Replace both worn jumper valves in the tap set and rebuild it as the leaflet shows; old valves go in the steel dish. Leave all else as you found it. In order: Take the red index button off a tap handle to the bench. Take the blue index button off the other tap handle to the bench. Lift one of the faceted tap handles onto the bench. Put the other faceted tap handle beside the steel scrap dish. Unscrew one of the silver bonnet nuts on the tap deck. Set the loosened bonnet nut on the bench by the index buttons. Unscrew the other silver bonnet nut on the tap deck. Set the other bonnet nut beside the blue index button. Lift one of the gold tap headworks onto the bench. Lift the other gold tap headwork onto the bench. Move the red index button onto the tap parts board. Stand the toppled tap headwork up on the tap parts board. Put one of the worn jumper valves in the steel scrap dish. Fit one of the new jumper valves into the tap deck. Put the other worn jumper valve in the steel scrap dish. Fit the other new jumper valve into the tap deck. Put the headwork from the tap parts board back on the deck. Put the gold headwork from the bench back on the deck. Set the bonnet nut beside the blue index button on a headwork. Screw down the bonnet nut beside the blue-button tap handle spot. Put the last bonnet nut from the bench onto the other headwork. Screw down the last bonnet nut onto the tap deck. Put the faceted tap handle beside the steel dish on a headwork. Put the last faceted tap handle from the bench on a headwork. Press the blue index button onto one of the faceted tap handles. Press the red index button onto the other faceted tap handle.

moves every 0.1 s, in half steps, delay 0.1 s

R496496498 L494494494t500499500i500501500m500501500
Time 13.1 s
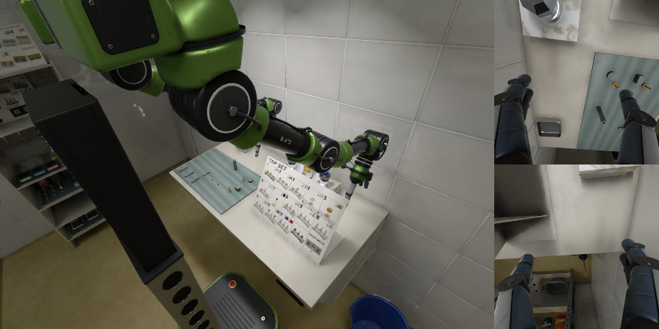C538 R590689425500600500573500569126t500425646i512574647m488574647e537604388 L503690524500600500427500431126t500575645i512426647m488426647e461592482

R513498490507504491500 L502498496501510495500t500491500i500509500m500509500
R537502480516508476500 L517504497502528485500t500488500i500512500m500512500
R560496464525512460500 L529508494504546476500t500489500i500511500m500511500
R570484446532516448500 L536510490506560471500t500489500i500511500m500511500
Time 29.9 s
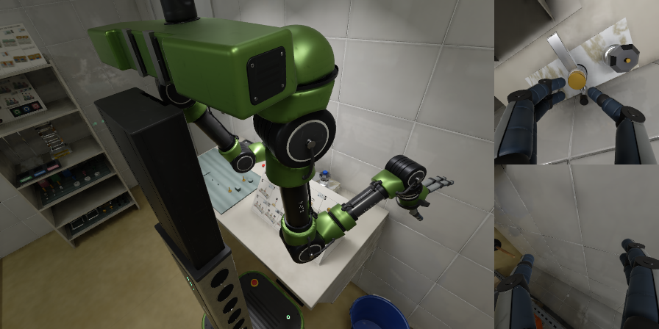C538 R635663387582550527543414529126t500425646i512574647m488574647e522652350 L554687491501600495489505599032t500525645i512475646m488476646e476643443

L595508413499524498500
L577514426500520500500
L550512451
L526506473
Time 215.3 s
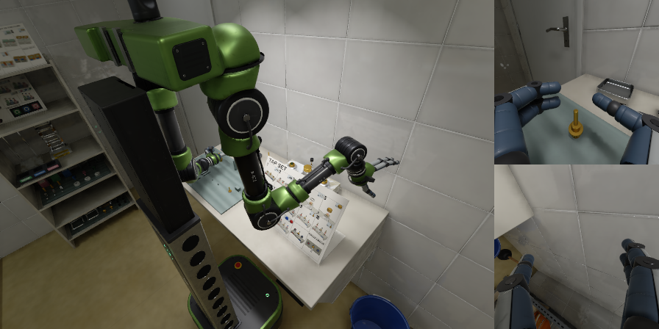C538 R608663417582550527543414529126t500425646i512574647m488574647e495652380 L427706561512507599599509487041t500530629i512471631m488471631e415651439

L584414508534538538500
L608420510542548547500
L622428506545552552500
L630438499546556554500
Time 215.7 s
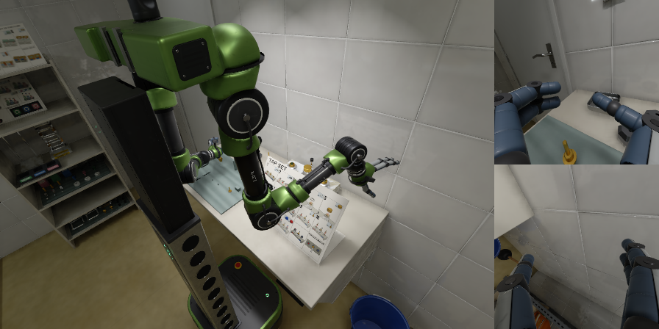C538 R608663417582550527543414529126t500425646i512574647m488574647e495652380 L438692562528496596592529474041t500530629i512471631m488471631e414650436

L637448491547558556500
L639460482548560557500
L637470476550560556500
L636480470552560555500
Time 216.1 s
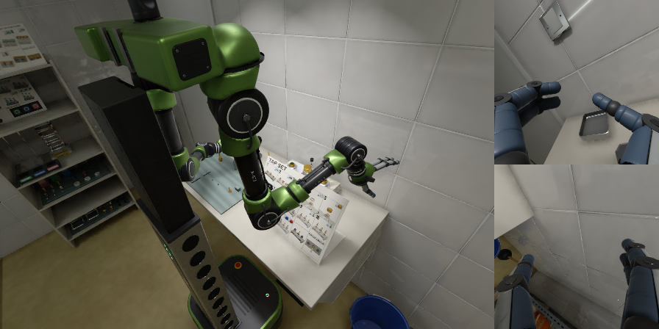C538 R608663417582550527543414529126t500425646i512574647m488574647e495652380 L460683561558486581569562462041t500530629i512471631m488471631e411651442

L633488465551562554500
L628496461551562554500
L625502456551562554500
L621510453552562553500
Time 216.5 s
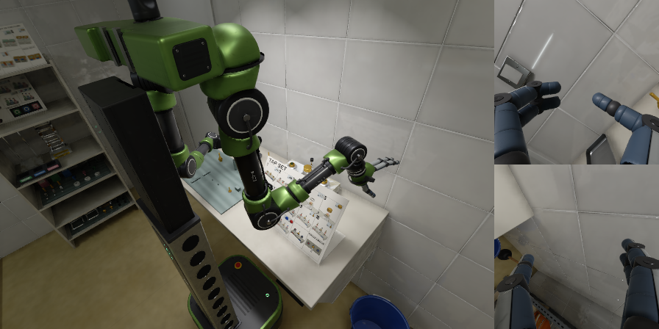C538 R608663417582550527543414529126t500425646i512574647m488574647e495652380 L481681556583488554534587465041t500530629i512471631m488471631e410652450

L615514450551562551500
L609520449551562551500
L603524446551562551500
L598530446553564550500
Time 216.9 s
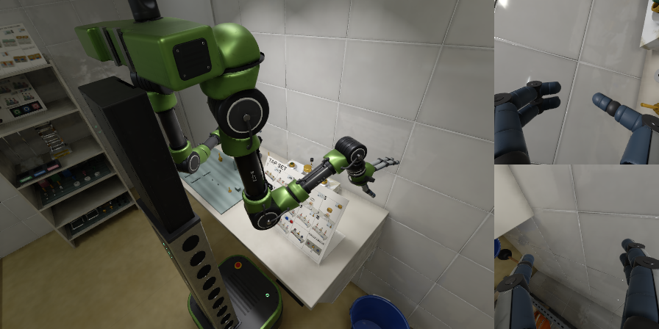C538 R608663417582550527543414529126t500425646i512574647m488574647e495652380 L500683548597503522500599486041t500530629i512471631m488471631e413653459

L593532445553564550500
L587532446553564550500
L579532446551564551500
L573532447551562551500
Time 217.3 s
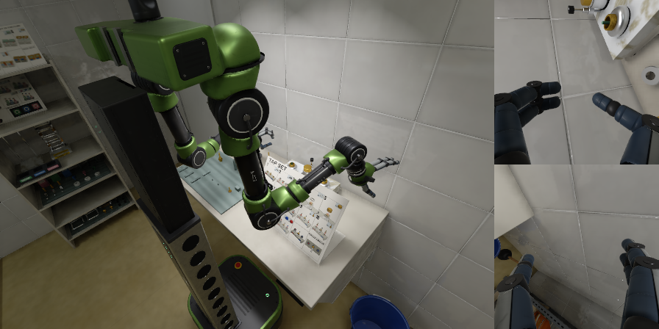C538 R608663417582550527543414529126t500425646i512574647m488574647e495652380 L516689539596527493474595519041t500530629i512471631m488471631e419652467

L570530449551562551500
L564528450551562551500
L559524451551562551500
L555520451551562551500
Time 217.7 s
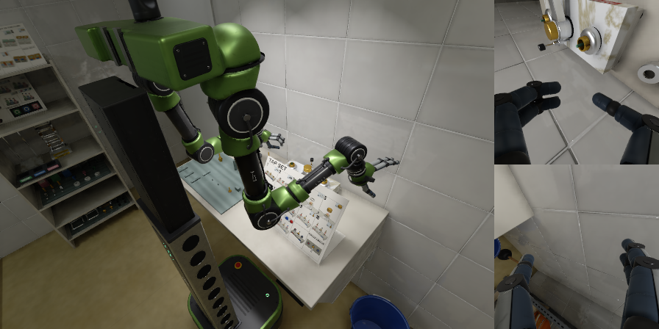C538 R608663417582550527543414529126t500425646i512574647m488574647e495652380 L526695530579556475463576554041t500530629i512471631m488471631e428650473

L551516453552562553500
L547510453551560554500
L542504454552560555500
L537500452552558555500
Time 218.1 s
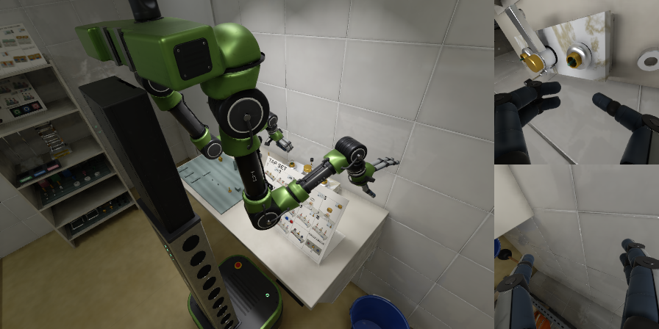C538 R608663417582550527543414529126t500425646i512574647m488574647e495652380 L534699523550582472469547583041t500530629i512471631m488471631e440646476

L531498451550556556500
L519500454543548553500
L508504458535540547500
L501506471522526533500
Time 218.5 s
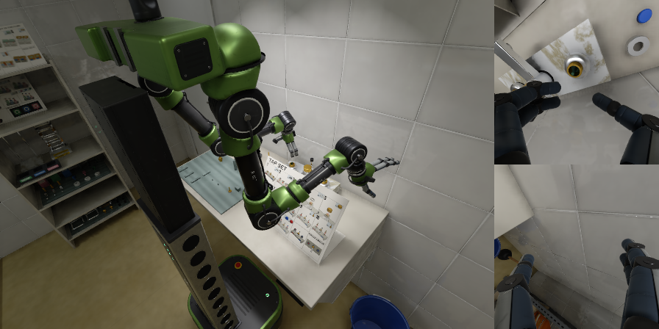C538 R608663417582550527543414529126t500425646i512574647m488574647e495652380 L539700516516598486487516598041t500530629i512471631m488471631e452642474

hold
L497500495505506509500
hold
hold
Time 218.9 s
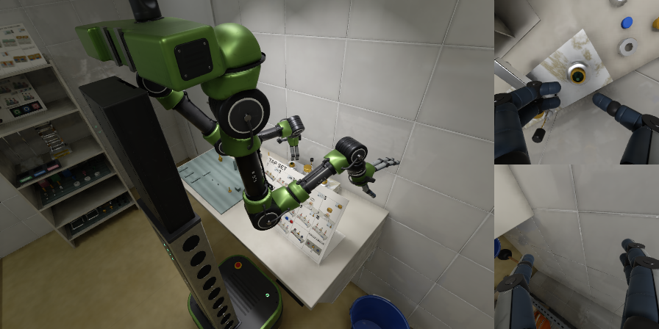C538 R608663417582550527543414529126t500425646i512574647m488574647e495652380 L539701513500600495497505600041t500530629i512471631m488471631e457640472

hold
hold
hold
L497500499
L496500500
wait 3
Lt500501501
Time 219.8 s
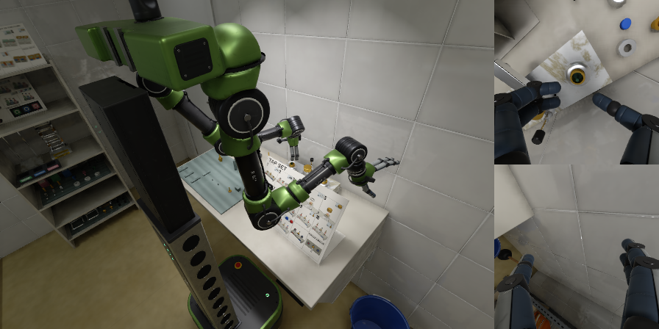C538 R608663417582550527543414529126t500425646i512574647m488574647e495652380 L539701513500600495497505600041t500530629i512471631m488471631e457640472

Lt500506506i500494505m500495505
Lt500520515i500481514m500481514
Lt500535516i500465516m500465516
Lt500535511i500462511m500462511
hold
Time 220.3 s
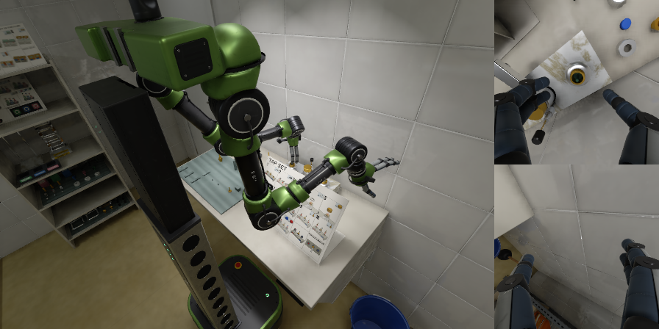C538 R608663417582550527543414529126t500425646i512574647m488574647e495652380 L539701513500600495497505600092t500555645i512446646m488446646e457640472

hold
Lt500506499i500496499m500496499
hold
Lt500498499i500503499m500503499
Lt500488500i500512500m500512500
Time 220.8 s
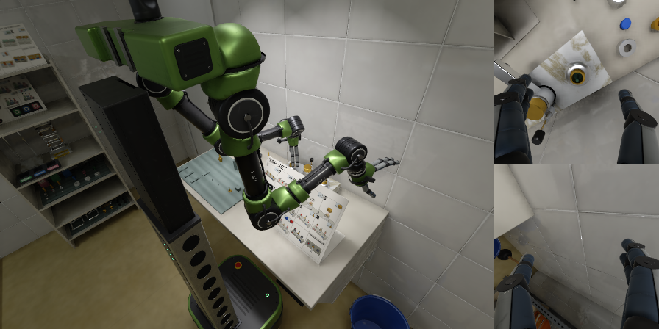C538 R608663417582550527543414529126t500425646i512574647m488574647e495652380 L539701513500600495497505600126t500574646i512426647m488426647e457640472

L498496501499500498500i500512500m500512500
Lt500489500i500511500m500511500
Lt500489500i500511500m500511500
Lt500489500i500511500m500511500
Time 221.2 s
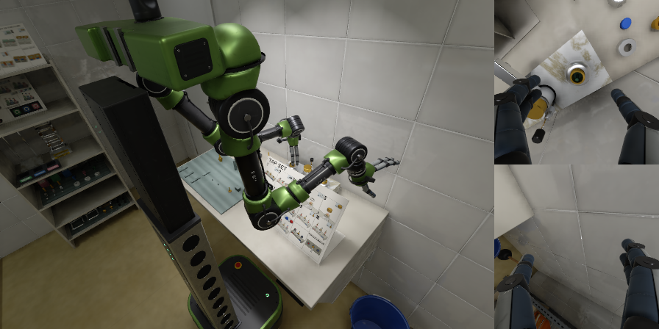C538 R608663417582550527543414529126t500425646i512574647m488574647e495652380 L539701513500600495497505600106t500562646i512439647m488439647e456640472

L497498499t500489500i500511500m500511500
Lt500489500i500511500m500511500
Lt500489500i500511500m500511500
Lt500489500i500512500m500511500
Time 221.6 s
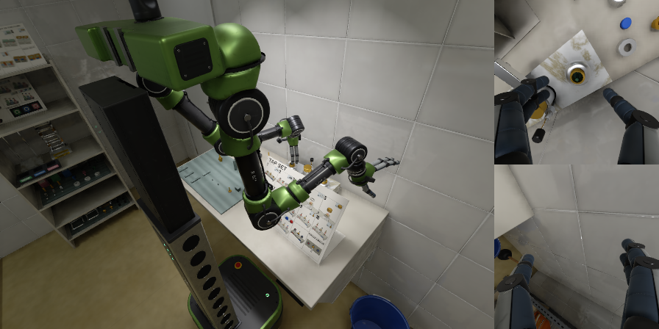C538 R608663417582550527543414529126t500425646i512574647m488574647e495652380 L539701513500600495497505600077t500547646i512453647m488453647e456640472

Lt500489500i500512500m500512500
Lt500488500i500512500m500512500
L497504499t500488500i500512500m500512500
L499520498t500487500i500512500m500512500
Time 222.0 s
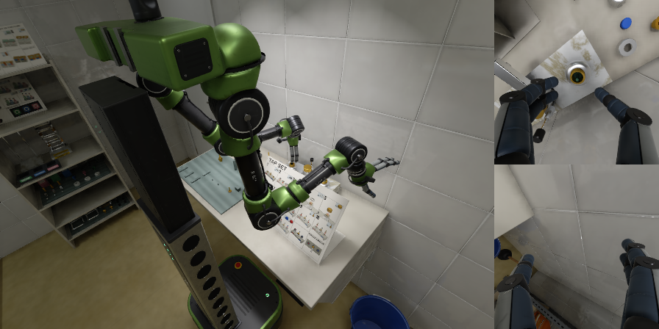C538 R608663417582550527543414529126t500425646i512574647m488574647e495652380 L539701513500600495497505600050t500534646i512467647m488466647e456640472

L500538500t500487500i500513500m500513500
L500544500t500497499i500502499m500502499
L500540500t500494498i500505499m500505499
L499526498500500500500t500496500i500505500m500505500
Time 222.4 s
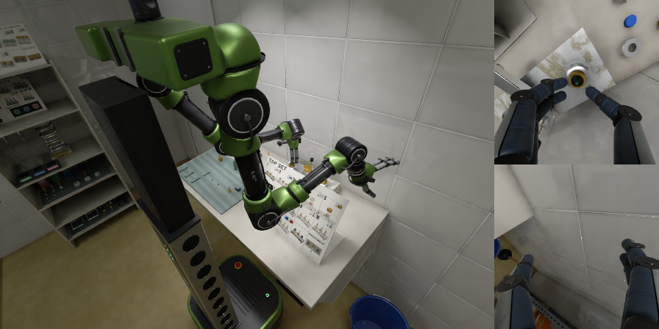C538 R608663417582550527543414529126t500425646i512574647m488574647e495652380 L539706513500600495497505600029t500523646i512477647m488477647e457640472

Lt500496500i500503500m500503500
L497504499t500495499i500504499m500504499
Lt500499500i500501500m500501500
Lt500497499i500502499m500503499
Lt500502501i500499501m500499501
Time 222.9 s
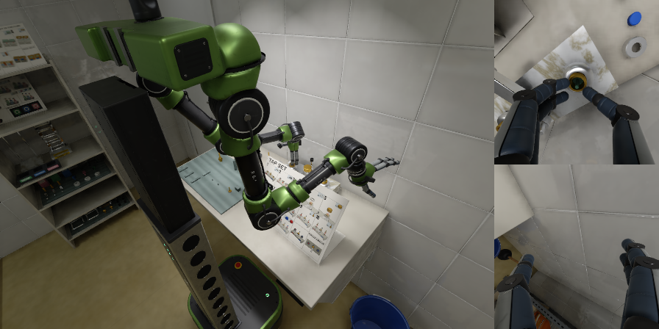C538 R608663417582550527543414529126t500425646i512574647m488574647e495652380 L539709513500600495497505600019t500518645i512481646m488481646e458639472

Lt500501501i500500501m500500501
Lt500497501i500503501m500504501
Li500505500m500505500
Lt500494500i500506500m500506500
Lt500494500i500506500m500506500
Lt500494500i500505500m500506500
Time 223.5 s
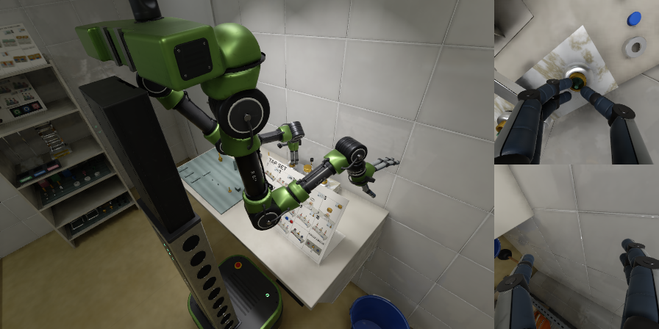C538 R608663417582550527543414529126t500425646i512574647m488574647e495652380 L539709513500600495497505600010t500513646i512486647m488486647e458639472

Lt500499500i500506500m500506500
Li500506500m500506500
Lt500500499i500506500m500505500
Lt500495498i500501499m500502499
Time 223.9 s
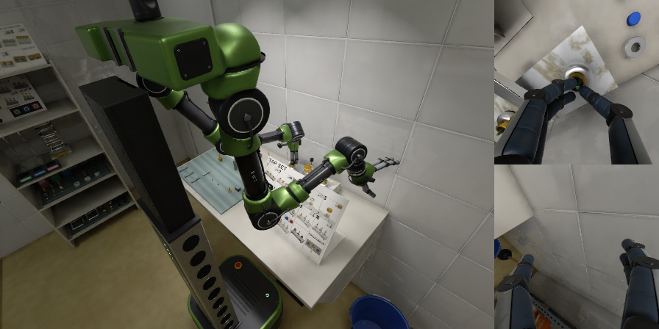C538 R608663417582550527543414529126t500425646i512574647m488574647e495652380 L539708513500600495497505600003t500513646i512492647m488493647e458639472

Lt500493497i500501498m500501498
Lt500493498
hold
hold
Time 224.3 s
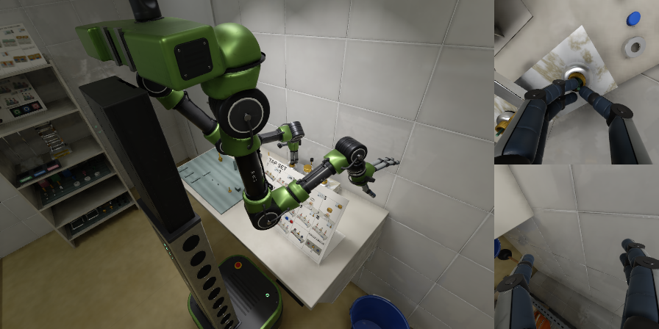C538 R608663417582550527543414529126t500425646i512574647m488574647e495652380 L539709513500600495497505600000t500512646i512493646m488495645e458639472

L498496497
L498488497
L498482497
L498482497
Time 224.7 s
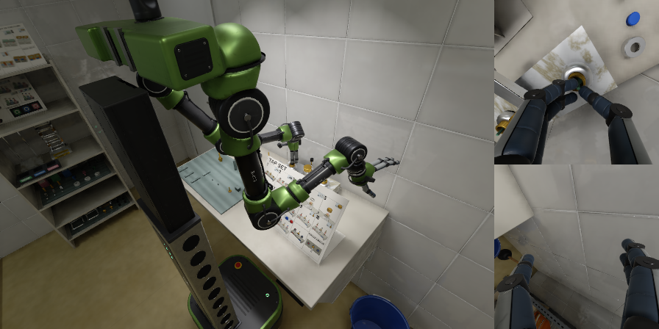C538 R608663417582550527543414529126t500425646i512574647m488574647e495652380 L539708513500600495497505600000t500510646i512493646m488495645e458639472

Li500503499
Lt500498499
hold
hold
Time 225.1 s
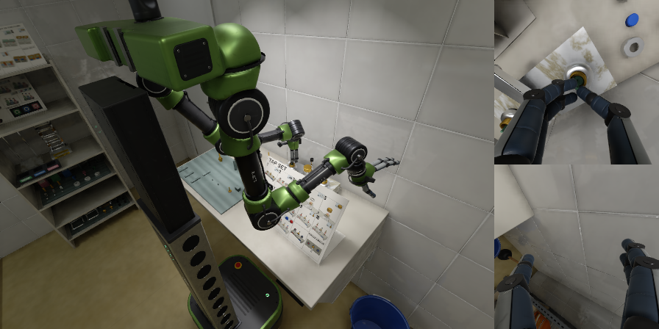C538 R608663417582550527543414529126t500425646i512574647m488574647e495652379 L539706513500600495497505600000t500508645i512492646m488495645e457640472

hold
L497488499
L496476500
L495462503
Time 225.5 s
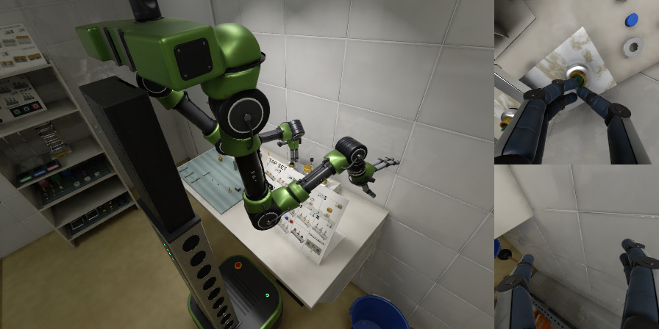C538 R608663417582550527543414529126t500425646i512574647m488574647e495652379 L539706513500600495497505600000t500508645i512492646m488495645e457640472

L489456509500498500500
L468456533500494500500
L446464558500490500500
L424478583500486500500
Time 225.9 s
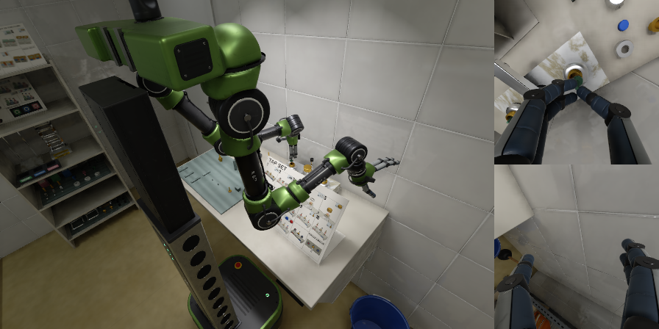C538 R608663417582550527543414529126t500425646i512574647m488574647e495652380 L537699515500600495496505600000t500508645i512492646m488495645e456640472

L411492597500482500500
L405504606500480500500
L403514607500480500500
L403518607500480500500
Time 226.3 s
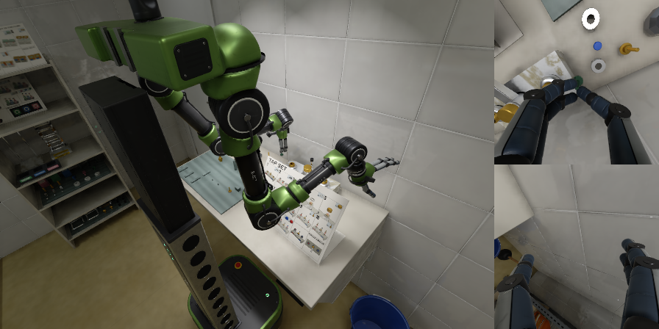C538 R608663417582550527543414529126t500425646i512574647m488574647e495652380 L524698530501600494487506599000t500508645i512492646m488495645e450643476

L403522607500480500500
L403524607501480502500
L405526606501480502500
L404528604501480502500
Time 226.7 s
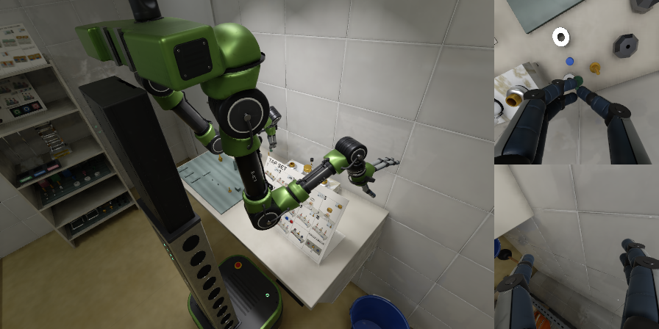C538 R608663417582550527543414529126t500425646i512574647m488574647e495652380 L510702547501600494476506597000t500508645i512492646m488495645e444644480

L405530606502480499500
L405530606502480499500
L404532604502480499500
L404532604501480502500
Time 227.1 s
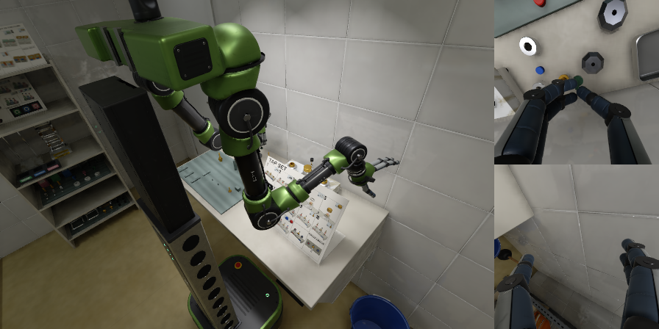C538 R608663417582550527543414529126t500425646i512574647m488574647e495652380 L495707563502600494466506594000t500508645i512492646m488495645e441643486

L404534604501480502500
L407534605503482501500
L407534602502484499500
L415532592502486499500
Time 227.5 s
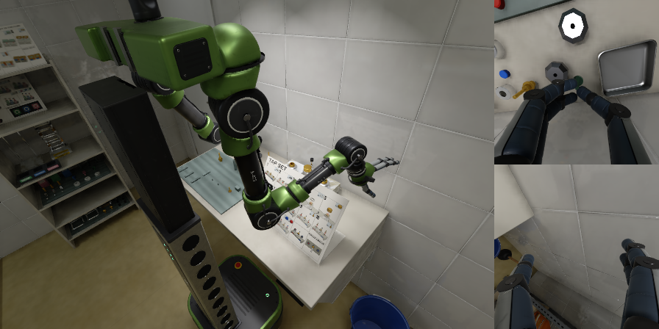C538 R608663417582550527543414529126t500425646i512574647m488574647e495652380 L481712580502600495456506590000t500508645i512492646m488495645e439640495

L426526579502488499500
L449516551
L470508527
L487502510501498502500
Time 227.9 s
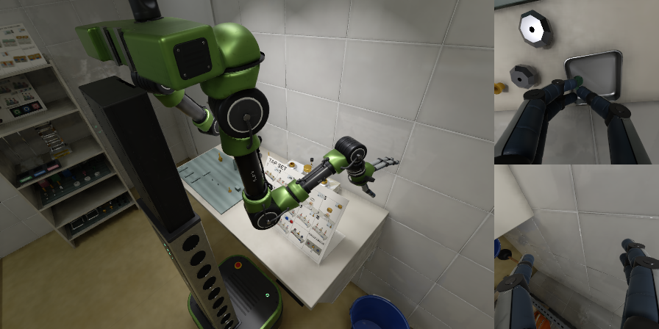C538 R608663417582550527543414529126t500425646i512574647m488574647e495652379 L470717591503600495451506587000t500508645i512492646m488495645e438635505

hold
hold
hold
L499512498
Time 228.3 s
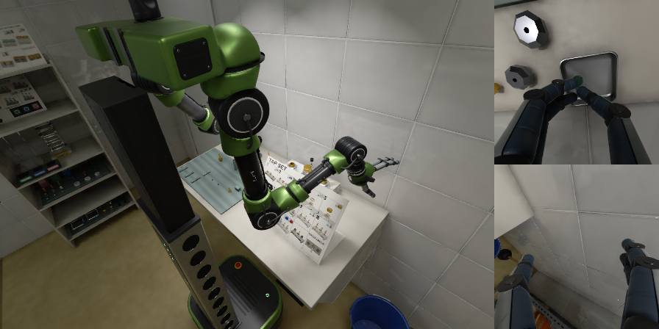C538 R608663417582550527543414529126t500425646i512574647m488574647e495652379 L469717592502600495451505587000t500508645i512492646m488495645e438634507

L497528499
L496540498
L496542500502500499500
L497536499
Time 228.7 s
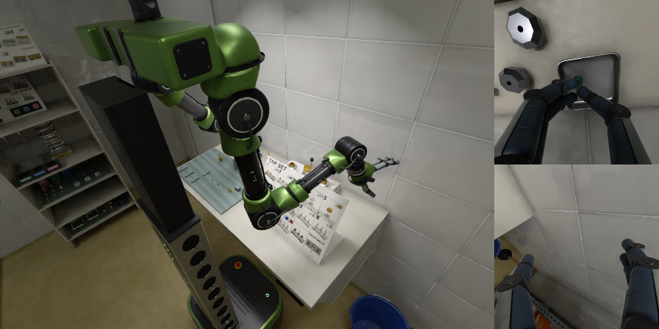C538 R608663417582550527543414529126t500425646i512574647m488574647e495652379 L469721592502600495451506587000t500508645i512492646m488495645e439633508

L497526499
hold
hold
hold
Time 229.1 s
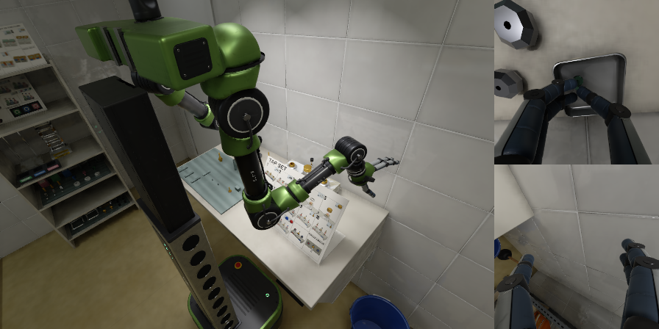C538 R608663417582550527543414529126t500425646i512574647m488574647e495652379 L469725593503600496451505587000t500508645i512492646m488495645e440631511

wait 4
L498498497
hold
hold
hold
L499496498t500499500
L499494498i500501500
Lt500501500i500499500m500499500
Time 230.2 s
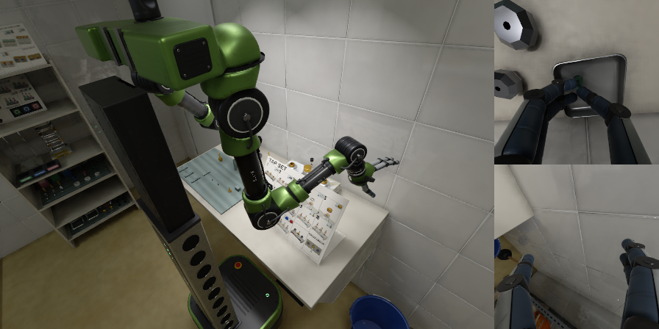C538 R608663417582550527543414529126t500425646i512574647m488574647e495652379 L469726593503600496451505587000t500508645i512492646m488495645e440631511

Lt500502500i500498500m500497500
L498496497t500504500i500496500m500496500
L498494497t500505500i500495500m500495500
L499482491t500507500i500493500m500492501
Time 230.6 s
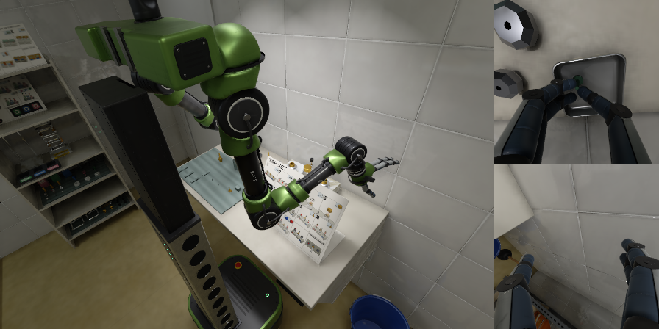C538 R608663417582550527543414529126t500425646i512574647m488574647e495652379 L469725593503600496451505587002t500511645i512490646m488493645e440631510

L499468482500498500500m500493501
L500456453m500494501
L498454419
L497460390t500501500
